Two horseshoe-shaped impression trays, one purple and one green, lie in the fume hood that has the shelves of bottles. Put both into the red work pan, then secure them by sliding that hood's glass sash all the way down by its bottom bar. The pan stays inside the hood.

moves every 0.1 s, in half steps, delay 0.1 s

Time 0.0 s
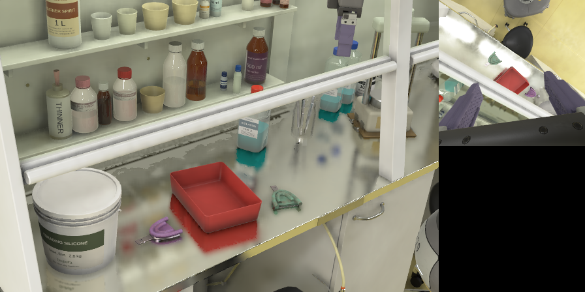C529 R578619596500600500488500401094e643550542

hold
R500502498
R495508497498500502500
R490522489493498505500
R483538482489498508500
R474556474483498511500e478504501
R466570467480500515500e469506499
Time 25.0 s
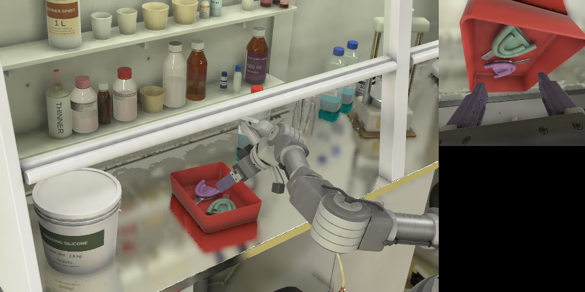C529 R526722610450577539438500422077e574676502

R590452391505516505485e569484363
R576422407505516507500e574470379
R561394424505516505489e570462404
R542372445505514503500e559450438
R529358465502512502489e547442464
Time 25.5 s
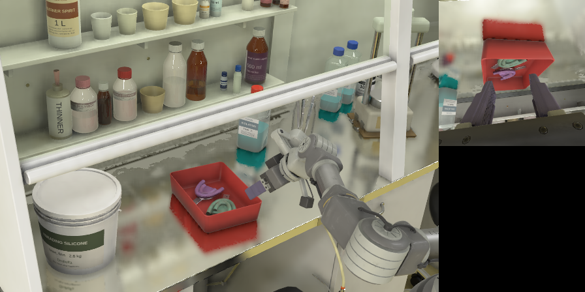C529 R541708590452574547430500429051e586671480

R516350483500510500500e531440491
R507344493500510498489e522438509
R500342500500510498500e513438520
R498340502500510498488e510440527
R498338502e507440533
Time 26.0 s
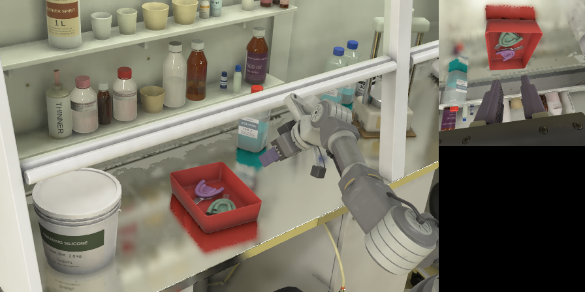C529 R543683588454574550426500433019e591659480

R498340500500508500491e506440540
R498342502500508500500e505438546
R494350511500508498494e501438557
R477376534498508498500e490442579
R458408557495506497500e477452597
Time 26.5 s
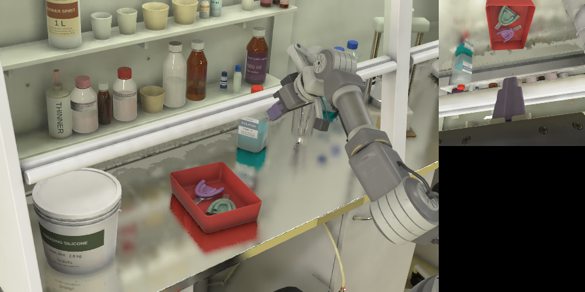C529 R542654589458574552423500436000e591648489

R448450567
R450482565495502497500
R463500546
hold
hold
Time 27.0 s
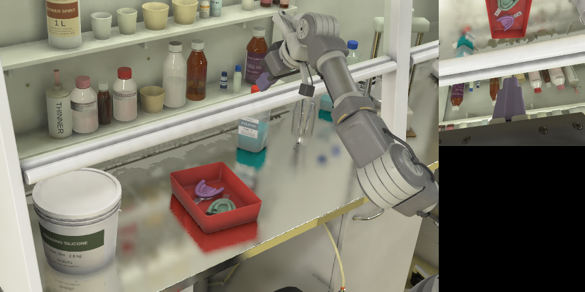C529 R534646600461577551421501438000e587644504

hold
hold
hold
R500518500
R502536500
R504552497
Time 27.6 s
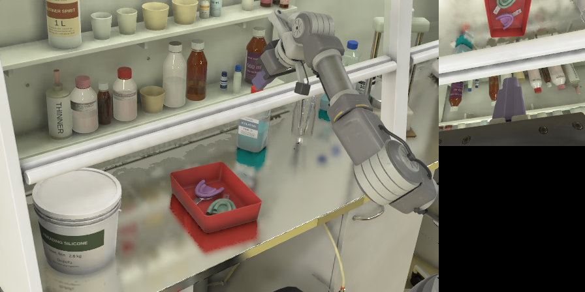C529 R533647600461577551421500438000e587644503

R505562495e493530471
R507576491e492540463
R510594486500500500500e491548455
R512618484e492554449
R511630482e494558446
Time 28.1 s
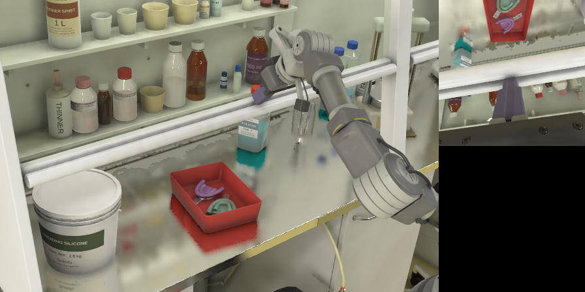C529 R535661599459576551421500438000e586651496

R511632482e496556450
R514632484e497556454
R514634484e497556458
R514634484e498554462
R514634486e496558464
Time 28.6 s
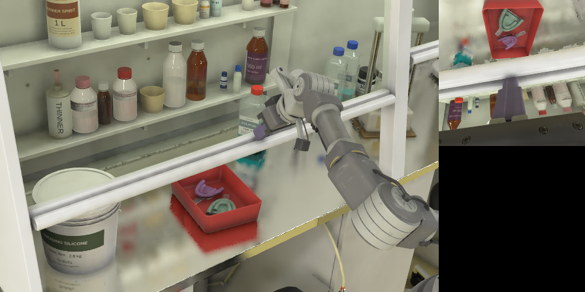C529 R537682596459576551421500438000e585661487

R516634485e497558468
R516634485e497562468
R516634483e499562470
R516632483e500562472
R518632483e500564474
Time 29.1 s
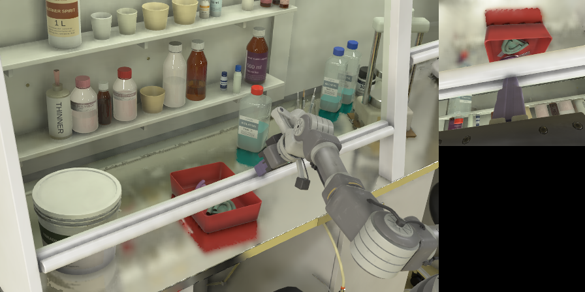C529 R539705593459576551422499438000e585672481

R518630483e500566476
R518626483e501568478
R516610485
R514588488
R513566490
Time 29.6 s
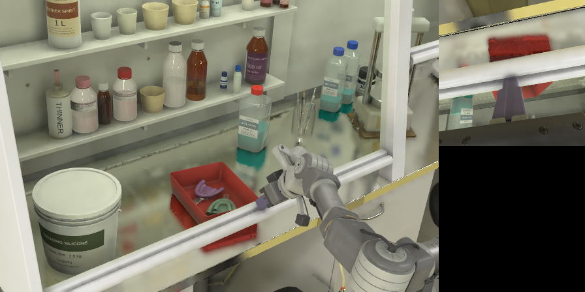C529 R542727590459576551421500438000e585683477

R511552492
R509546493
R507540495
R507532495
hold
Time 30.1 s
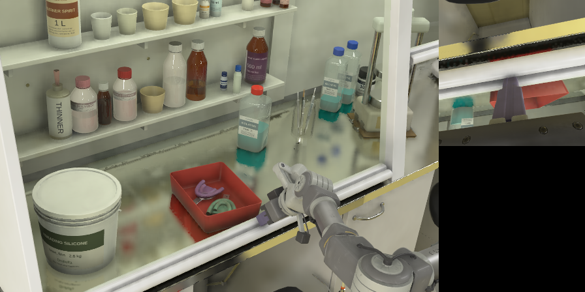C529 R543735589459575551421500438000e585687476

hold
hold
hold
R511498490497500494514
R517476481495500495540e512476488
R529448467493500493500e523454480
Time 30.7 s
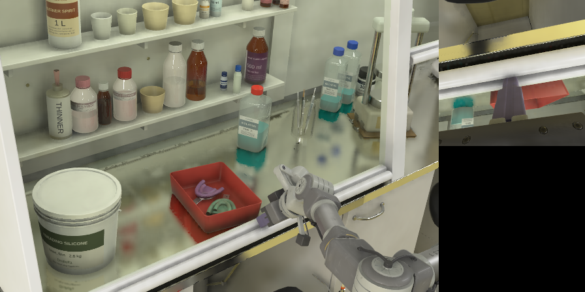C529 R543735588459575552421500438000e586687475

R537416454491500491540e533432477
R544402444486500490540e544416469
R548398434484500486540e552412468
R549410438484500486540e548424472
R542426449486502488527
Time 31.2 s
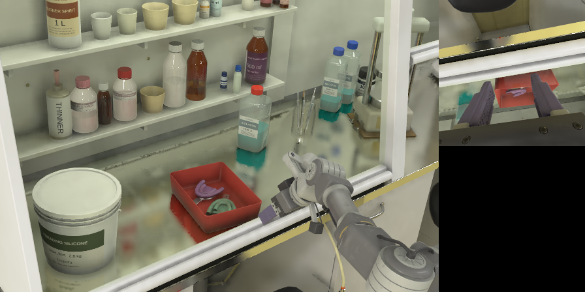C529 R550720579463581546422500438078e594673469

R530452469
R516474483493500495500
R507488493
R502496498498500498500
hold
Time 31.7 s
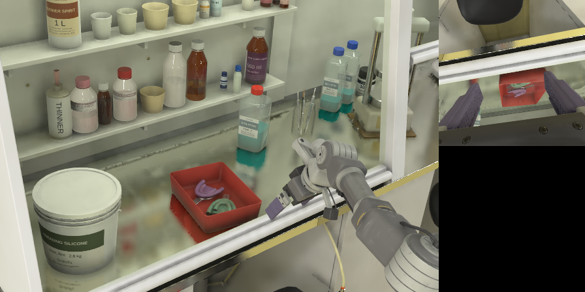C529 R555713573467585542421500438094e597668468

hold
hold
hold
hold
hold
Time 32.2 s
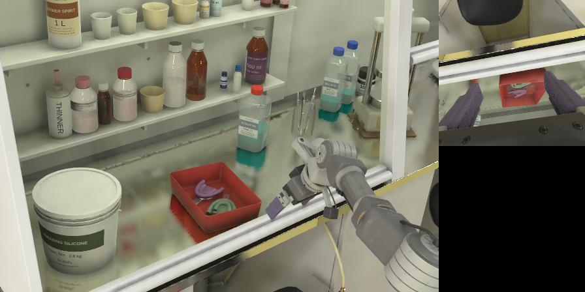C529 R555713573467585542421500438094e597668468

hold
hold
hold
hold
hold
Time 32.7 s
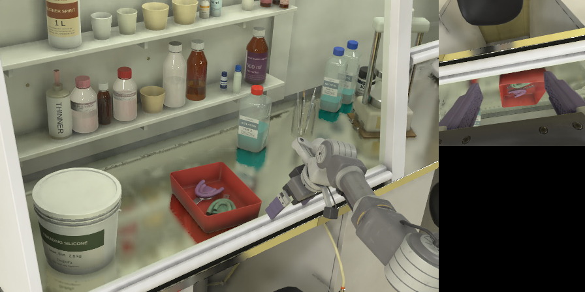C529 R555713573467585542421500438094e597668468

done
